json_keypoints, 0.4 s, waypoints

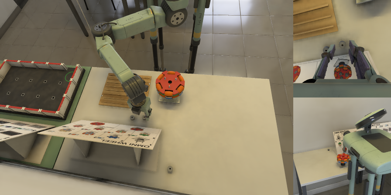R 703 -93 50, -1 0 -100, 20 98 0, 40. Base. Camera 1018 71 838, -45 -18 -88, -17 98 -12
{"arm": {"points": [704.2, -93.3, 170.2, 697.0, -122.4, 50.1, 709.1, -63.2, 50.3]}, "base": [0.0, 0.0, 0.000]}

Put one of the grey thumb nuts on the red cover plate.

{"arm": {"points": [704.1, -92.6, 158.4, 697.8, -121.9, 38.3, 710.0, -62.7, 38.4]}, "base": [-0.2, -0.1, 0.000]}
